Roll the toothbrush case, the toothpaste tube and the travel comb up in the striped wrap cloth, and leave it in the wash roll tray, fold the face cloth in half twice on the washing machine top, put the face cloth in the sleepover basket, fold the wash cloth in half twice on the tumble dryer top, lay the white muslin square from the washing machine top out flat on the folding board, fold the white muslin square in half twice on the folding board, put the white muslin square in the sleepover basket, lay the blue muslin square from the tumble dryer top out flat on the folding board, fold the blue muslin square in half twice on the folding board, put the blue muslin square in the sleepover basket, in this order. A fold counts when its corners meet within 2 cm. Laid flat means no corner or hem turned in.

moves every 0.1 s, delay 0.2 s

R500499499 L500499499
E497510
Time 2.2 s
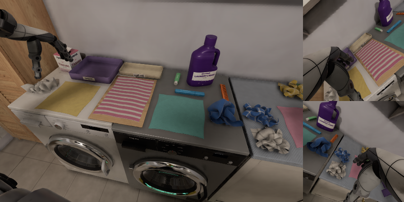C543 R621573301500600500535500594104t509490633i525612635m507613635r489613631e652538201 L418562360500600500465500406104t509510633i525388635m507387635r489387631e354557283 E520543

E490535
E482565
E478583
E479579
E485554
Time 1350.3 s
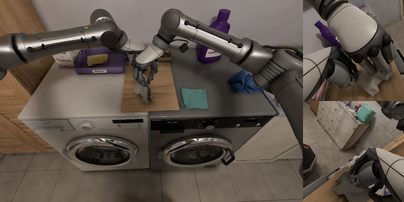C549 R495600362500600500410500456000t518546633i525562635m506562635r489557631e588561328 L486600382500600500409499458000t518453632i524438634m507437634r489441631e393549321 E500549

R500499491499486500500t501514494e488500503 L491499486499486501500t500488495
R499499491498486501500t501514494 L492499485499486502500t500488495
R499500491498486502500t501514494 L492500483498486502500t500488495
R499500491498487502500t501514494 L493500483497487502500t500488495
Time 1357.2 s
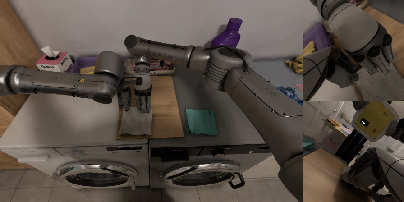C549 R495622345500594465501465406000t518546633i525562635m506563635r489557631e553561330 L473621345500594465501465406000t518453632i525438635m506438634r489443631e386558314 E500549

Rt501514494 Lt501487495
Rt501514494 Lt501487495
Rt501514494 Lt501487494
Rt501514494 Lt501487494
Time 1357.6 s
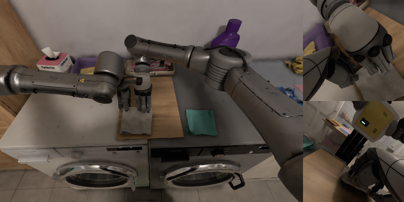C549 R495621346500594466501466406000t518546633i525562635m506563635r489557631e553562333 L473621346500594466501466406000t518453632i525438635m506438634r489443631e386558316 E500549

Rt501514494 Lt501487494
Rt501514494 Lt501487495
Rt501514494 Lt501487495
Rt501514494 Lt501487495
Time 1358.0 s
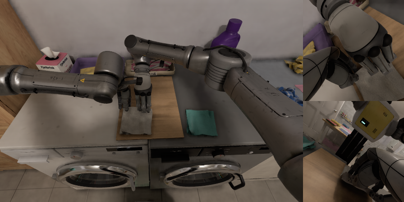C549 R495621346500594466501466406000t518546633i525562635m506563635r489557631e553562332 L473621346500594465501465406000t518453632i525438635m506438634r489443631e386558316 E500549

Rt501514494 Lt501487494
R501501501t501514494 L501502501499500500500t501487494
R502503503501500500500t501514494 L501504504498500500500t501487494
R502505505502500500500t501514494 L501506506497500500500t501487495
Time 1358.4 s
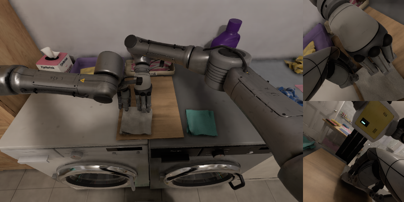C549 R495622346500594466501466406000t518546633i525562635m506563635r489557631e553562332 L473621346500594465501465406000t518453632i525438635m506438634r489443631e386558316 E500549

R501505506t501514494 L502506506497500500500t501487495
R501505505502500500500t501514494 L502506505497501500500t501487495
R501505504503500500500t501514494 L501506506497500500500t501487494
R502504504504500500500t501514494 L501506506497500500500t501487494
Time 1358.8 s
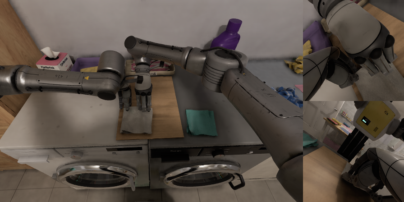C549 R495624349500594467500467406000t518546633i525562635m506563635r489557631e551563332 L473624348500592461500461408000t518453632i525438635m506438634r489443631e388560316 E500549

R501504505504500500500t501514494 L501505506498500500500t501487494
R501504505504500501500t501514494 L501505506499500500500t501487495
R501504505504500501500t501514494 L500505506499500500500t501487495
R502502502503500500500t501514494 L500503504t501487495
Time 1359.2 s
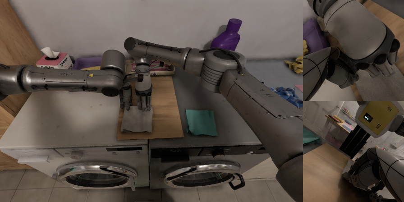C549 R495626351500596472500472404000t518546633i525562635m506563635r489557631e550563332 L473627351500590457500457410000t518453632i525438635m506438634r489443631e389561317 E500549

R501500500t501514494 Lt501487494
R501499499t501514494 L501499499t501487494
Rt501514494 Lt501487494
Rt501514494 Lt501487495
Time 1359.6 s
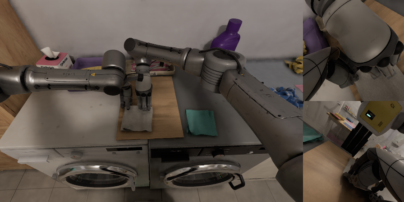C549 R495627353500597475501475403000t518546633i525562635m506563635r489557631e550563332 L473628353500590457500457410000t518453632i525438635m506438634r489443631e390561318 E500549

Rt501514494 Lt501487495
Rt501514494 Lt501487495
Rt501514494 Lt501487495
Rt501514494 Lt501487494
Rt501514494 Lt501487495
R501498499t500508497i499492498m500496499r500501500 L501498500t500492497i499507498m500503499r500499500
R501497500t499498500i500498499m500499500r500505500 L501498501499500500500t499503500i500502499m500499500r500495500
R501497500499500500500t498491501i500503500m500502500r500508500 L501497502t498510502i500498501m500497501r500493500
R501498500t499492502i500503500m500501500r500505500 L501497502t498510502m500498501
R501498500t498490501i500506500m500504500r500506500 L500497501t498511502i500494501m500495501r500494500
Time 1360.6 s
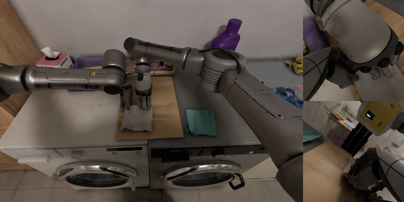C549 R495627353500597475501475403001t518544633i525561635m506562635r489560631e549563332 L473628353500590456500456410000t518455633i525439635m506438635r489440631e390561318 E500549

R501497500t499496500i500503500m500502500r500502500 L500497501t499504501i500498500m500499500r500498500
R501496501t499495500i500505500m500505500r500505500e491495500 L500496501t499504500i500496500m500496500r500496500
R501495501499500500500t500499500i500502500m500502500r500502500e490493499 L501494501t500500499i500499500m500499500r500499500
R502493501t499496500i500504500m500505500r500505500 L501493502501500500500t500503500i500496500m500496500r500496500
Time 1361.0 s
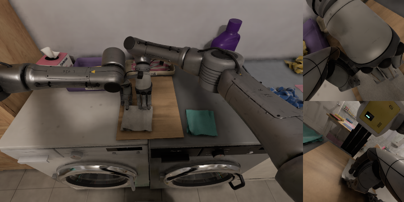C549 R495626354500597474500474403015t516535634i525566635m506566635r489566631e548563332 L473627354501590456500456410015t516465635i525434636m506434635r489434631e390561318 E500549

R501492501t500498500i500502500m500502500r500502500 L501492502t500501500i500499500m500499500r500499500
R501492502t499495500i500505500m500505500r500505500 L501492502502500500500t499504500i500496500m500496500r500496500
R501493501t499494500i500506500m500506500r500506500 L501493502t499506500i500494500m500494500r500494500
R501495500t499495500 L500495501t499507500i500494500m500494500r500494500
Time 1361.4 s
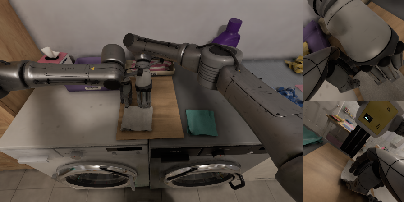C549 R495624355500596473500473404023t515531634i525570635m507570635r489571631e547560332 L473624355501590457500457410020t516467634i525431636m506431635r489431631e390559318 E500549

hold
L501499499
R502499498
hold
hold
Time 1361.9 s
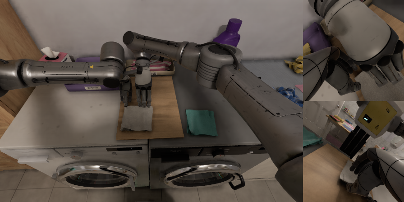C549 R495622356500596473500473404034t514526634i525576635m507576635r489576631e546559332 L473623356501591458500458409033t514474634i525425636m506425636r489424631e390558318 E500549

R502493497502500501500 L501493497502500501500m500499500r500499500
R502486496503500501500t500499500 L501486496503500501500i500499500
R502483495503500500500 L502482496504500500500
R502483495503500500500i500501500m500501500r500501500 L502483495504500500500
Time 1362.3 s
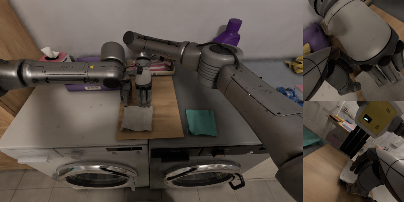C549 R495622355500597474501474403034t514526634i525576635m507576635r489577631e548558332 L473622356500591458500458409034t514474634i525425636m506424636r489424631e390558318 E500549

R502483495503500500500e507488502 L501484496504500500500t500501500
R502485496503500501500e506488502 L501485496503500500500
R502490497 L501490497
L501496498
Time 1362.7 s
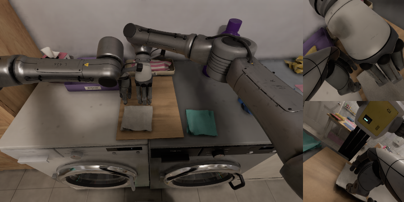C549 R495615354500598479501479402036t514525634i525577635m507577635r489577631e553553333 L473615355500593464500464407035t514475634i525424636m506424636r489423631e388555318 E500549

hold
hold
hold
hold
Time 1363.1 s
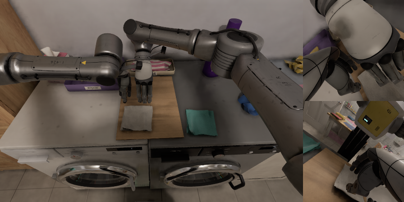C549 R495612354499598480501480402036t514525634i525577635m507577635r489577631e555551334 L473613355500594465500465406036t514475634i525424636m506424636r489423631e388553318 E500549

B498504500
B491515500
B484528500
R496498496501500499500 L496498496501500500500 B479536501
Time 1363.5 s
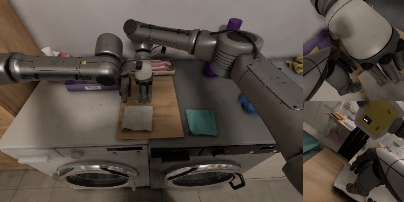C549 R495613354499598480501480402036t514525634i525577635m507577635r489577631e554551333 L473613354500594465500465406036t514475634i525424636m506424636r489423631e388553317 E500549

L495498497 B478536501
B483528501
B492514500
hold
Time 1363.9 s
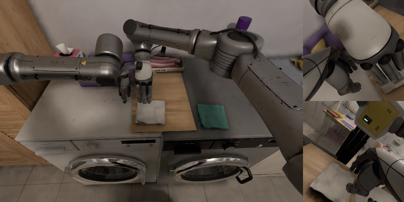C548 R496612354500598481501481402036t514525634i525577635m507577635r489577631e558551335 L474613355500594466500466406036t514475634i525424636m506424636r489423631e391553319 E500549

hold
hold
hold
hold
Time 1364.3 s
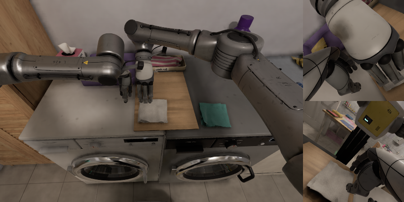C549 R496613354499598480501480402036t514525634i525577635m507577635r489577631e554551333 L473613355500594465500465406036t514475634i525424636m506424636r489423631e388553317 E500549

hold
hold
hold
hold
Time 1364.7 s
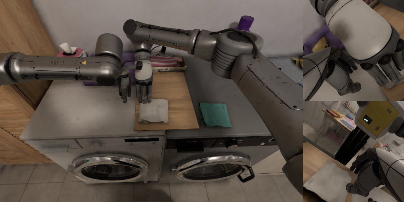C549 R496612354500598480501480402036t514525634i525577635m507577635r489577631e555551334 L473613355500594466500466406036t514475634i525424636m506424636r489423631e389553318 E500549

hold
R508494498501507500500 L501497496502500500500
R517489499502514499500 L502496494503500500500
R523486500503516499500 L503495493504500500500
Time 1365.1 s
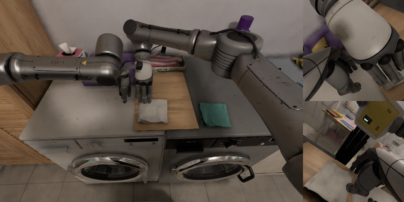C549 R496612354499598480500480402036t514525634i525577635m507577635r489577631e555551334 L473613354500594466500466406036t514475634i525424636m506424636r489423631e388553318 E500549

R523485500503516500500 L503495493504500500500
R521485499503517500500e537487495 L502496493504500500500e499501499
R520485499503517499500 L502496493504500500500
R520485499502517499500 L503496493504500500500
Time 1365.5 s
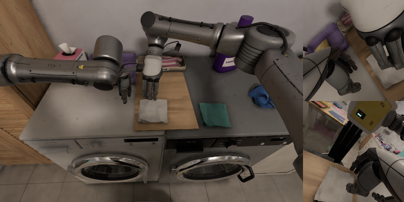C549 R504607354497599485476485404036t514525634i525577635m507577635r489577631e570547333 L474611352500596471500471404036t514475634i525424636m506424636r489423631e387553317 E500549

R520486499502516500500 L504497494504500500500
R520488500502516500500 L506498495503500500500
R519491499502517499500 L507499494503500500500
R517494499502517499500e527492489 L507499494504500500500
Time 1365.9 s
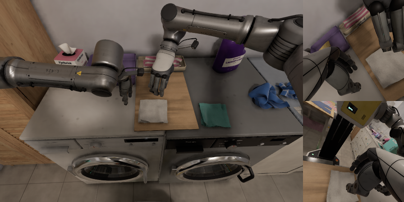C549 R512602355495599491454489412036t514525634i525577635m507577635r489577631e586542330 L475611350500597477500477403036t514475634i525424636m506424636r489423631e387554317 E500549

R515496498501516499500e523490489 L507499495504500500500
R514497498501516499500e522493489 L507499495504500500500
R514497499501516498500e522495488 L507499495504500500500
R515498499501517498500e521494488 L507500496503500500500
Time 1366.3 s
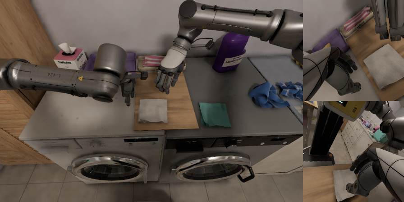C549 R519599355495600494433492426036t514525634i525577635m507577635r489577631e598537324 L478610349500598482500482402036t514475634i525424636m506424636r489423631e388555318 E500549

R515498498501517499500 L507501496503500500500
R515497498502516499500 L508501496503500500500
R514497499502516499500 L508501496
R514497499501516498500 L507501496502500500500
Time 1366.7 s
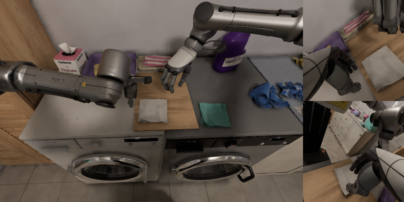C549 R525599355497600497417495445036t514525634i525577635m507577635r489577631e608534319 L481610348501599487500487401036t514475634i525424636m506424636r489423631e391556319 E500549

R514498499501517498500 L507501497503500500500
R513498498501517499500e516489485 L507501497503500500500
R513498498501516499500 L507501496503500500500
R512501497501516500500 L507501496503500500500
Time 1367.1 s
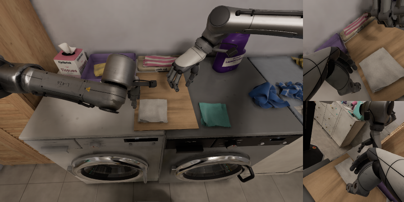C549 R531598355499600499406499467036t514525634i525577635m507577635r489577631e617530312 L484611347500600491500491400036t514475634i525424636m506424636r489423631e394558321 E500549

R509504496501516502500 L507501496502500500500
R508506495501516503500 L507501497502500500500
R508507495501516503500 L507501496503500500500
R507506495500517503500 L507500496503500500500
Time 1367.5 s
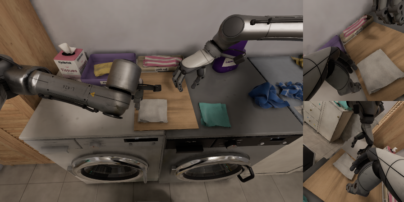C549 R535599354498600500401498490036t514525634i525577635m507577635r489577631e624527305 L487612346501600494500494400036t514475634i525424636m506424636r489423631e397560323 E500549

R507506495500517503500e510494487 L507500496503500500500
R507507495501516503500 L507501496503500500500
R507507495501516503500 L506502496502500500500
R506507495501516503500 L506502497502500500500
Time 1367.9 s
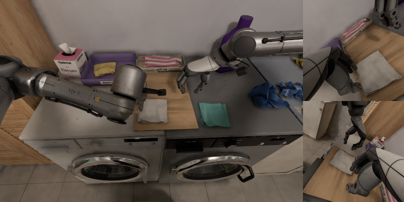C549 R539603353494600501401494515036t514525634i525577635m507577635r489577631e629525298 L490612345500600498500498400036t514475634i525424636m506424636r489423631e400562324 E500549

R506508496501516503500 L507502497503500500500
R503512495503516505500 L507502497503500500500
R501515493504515506500 L506503498503500500500e507501503
R499517491505514507500 L506503498503500500500
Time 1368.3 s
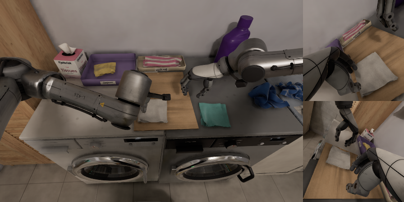C549 R542606352490599504408489538036t514525634i525577635m507577635r489577631e634524293 L493614344500600502500502400036t514475634i525424636m506424636r489423631e404564325 E500549

R500517492505514507500 L507503498503500500500
R500518493505515508500 L507503497502500500500
R500518494506515508500 L506503497502500500500
R501518494506515507500 L505503497503500500500
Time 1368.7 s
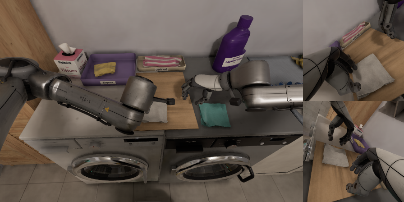C549 R541613349483598513419478555036t514525634i525577635m507577635r489577631e641540286 L496615344500600506500506400036t514475634i525424636m506424636r489423631e407565326 E500549

R501517494505514507500 L505503497503500500500
R500511497503509504500
R500504499502504501500
L499499500
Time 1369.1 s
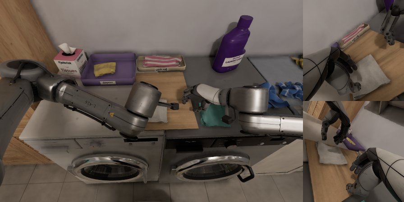C549 R541620347477594524434467568036t514525634i525577635m507577635r489577631e645563276 L499616343500600510500510400036t514475634i525424636m506424636r489423631e411567327 E500549

R499500500
hold
hold
L498499499
R498499500
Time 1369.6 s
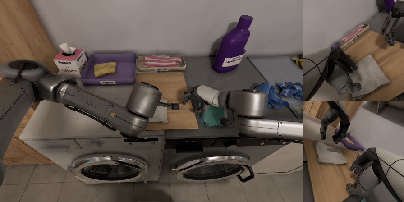C549 R541620348477594525436466568036t514525634i525577635m507577635r489577631e645567275 L499616343500600510500510400036t514475634i525424636m506424636r489423631e411568327 E500549

L498500499
hold
hold
L499499499
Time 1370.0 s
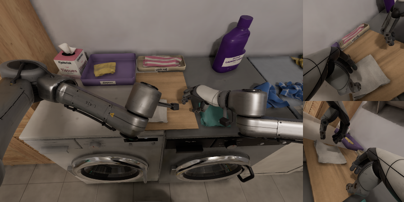C549 R541620348477594525436466569036t514525634i525577635m507577635r489577631e645567275 L499617343500600510500510400036t514475634i525424636m506424636r489423631e411568327 E500549

R499500498501499502500
R498501497503497504500
R497502497504496505500
R497502497505496506500
R498502497505496506500
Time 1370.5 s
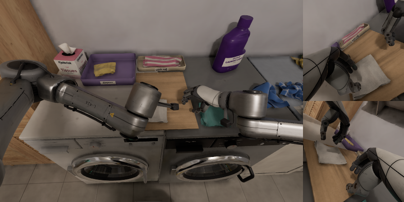C549 R541621348474593526435463567036t514525634i525577635m507577635r489577631e645569273 L499617343500600510500510400036t514475634i525424636m506424636r489423631e411568327 E500549

R498502496505496506500
R497502497505495506500
R497502497506495506500
R497502497506496506500
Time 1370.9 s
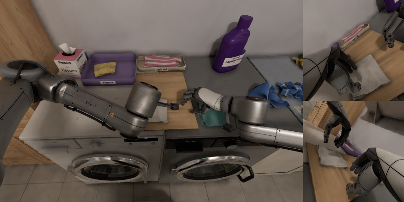C549 R540621347464588531435453560036t514525634i525577635m507577635r489577631e645576268 L498617343500600510500510400036t514475634i525424636m506424636r489423631e411568327 E500549

R497503497505496506500
R497503497505496506500
R497503497505496505500
R498502497504497504500
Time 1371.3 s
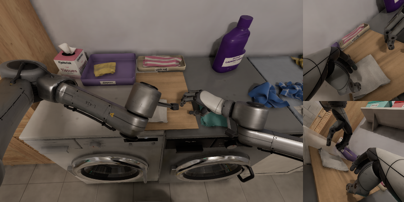C549 R538622346455582535436443551036t514525634i525577635m507577635r489577631e644585262 L498617343500600510500510400036t514475634i525424636m506424636r489423631e411568327 E500549

hold
hold
hold
hold
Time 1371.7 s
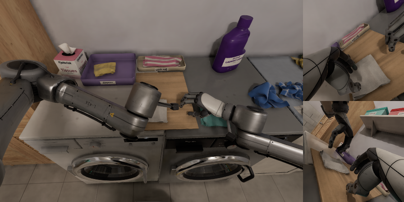C549 R538623346449577537437437545036t514525634i525577635m507577635r489577631e643591258 L498617343500600510500510400036t514475634i525424636m506424636r489423631e411568327 E500549

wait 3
R503492501497502497500 L500502500
R508485503495505493500 L501505501499500500500
R511480504494506492500 L502506502498500500500
R511481504493506492500 L502505502498500499500
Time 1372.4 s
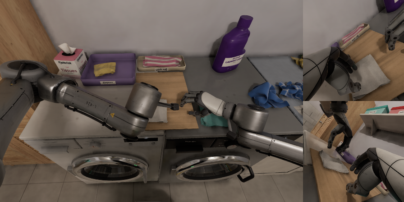C549 R539621346452580536436440548036t514525634i525577635m507577635r489577631e643588259 L499617344500600509500509400036t514475634i525424636m506424636r489423631e411568327 E500549

R512481504493507491500 L502505501498500499500
R512481504493507491500e505450517 L502506501498501500500
R511481503493507492500e502451516 L502506501498501500500
R510481504493507493500 L502506501498500500500
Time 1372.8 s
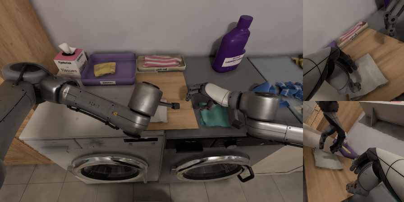C549 R545614348465588532435453560036t514525634i525577635m507577635r489578631e648570266 L500620345500600506500506400036t514475634i525424636m506424636r489423631e412569327 E500549

R510481505493508494500 L501506501
R509482505493508494500 L501506501499500500500
R509482504492508494500 L500506500499500499500
R510481505492508494500 L499506499499500499500
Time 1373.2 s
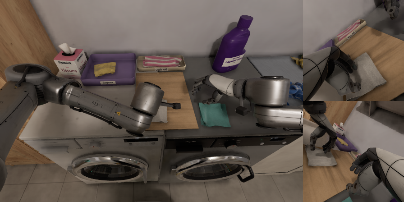C549 R550607350477594525439466571036t514525634i525577635m507577635r489578631e648552271 L501623346500600503500503400036t514475634i525424636m506424636r489423631e412571327 E500549

R509481504493508494500 L498507499
R509482504493508493500 L499507499499500500500
R509482505492508493500 L500506499e501501500
R509483505493507494500 L499506500
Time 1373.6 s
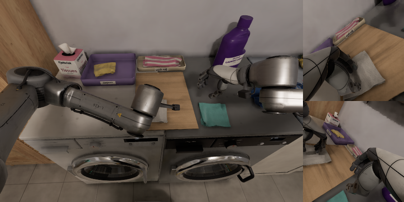C549 R555600352487598516446479581036t514525634i525577635m507577635r489578631e647540273 L501626346500600502500502400036t514475634i525424636m506424636r489423631e412573326 E500549

R505489502496505496500
hold
hold
hold
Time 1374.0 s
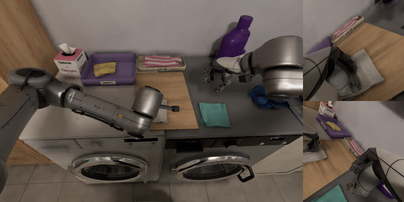C549 R559595353495599509452490587036t514525634i525577635m507577635r489578631e645533276 L501629346500600501500501400036t514475634i525424636m506424636r489423631e412573326 E500549

L499500499
L499501499
L499503499
L499504499
L499504499
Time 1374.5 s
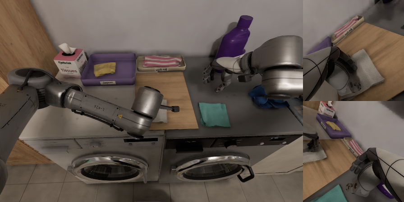C549 R558595354495599509452490587036t514525634i525577635m507577635r489578631e645533276 L501629346500600501500501400036t514475634i525424636m506424636r489423631e412574326 E500549

L499504499
hold
hold
R499499500 L499503499
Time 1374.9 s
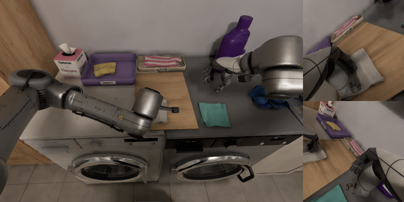C549 R558595354495599509452490587036t514525634i525577635m507577635r489578631e645533276 L501630346500600501500501400036t514475634i525424636m506424636r489423631e412575326 E500549

hold
Li500500499
Lm500499500
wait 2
L499502499500500500500
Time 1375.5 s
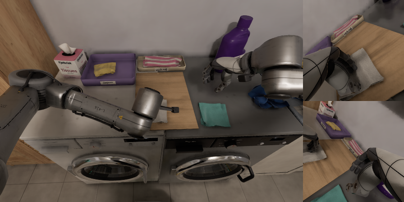C549 R558595354495599509452490587036t514525634i525577635m507577635r489578631e645533276 L501630346500600501500501400036t514475634i525424635m506423635r489423631e412575326 E500549

L499502499499500500500
L499502500498500500500
Li500500501m501500500
L499503499
hold
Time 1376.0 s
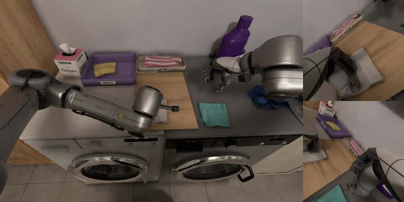C549 R558595354495599509452490587036t514525634i525577635m507577635r489578631e645533276 L501630346500600499500499400036t514475634i525424635m506423635r489423631e412574326 E500549

Li500499500
L499502499
hold
Li500499500
Lm499500500
Li500498501
hold
Lt500498500i500500501m500501500r500501500
L499503498t500496500i500502500r500504500
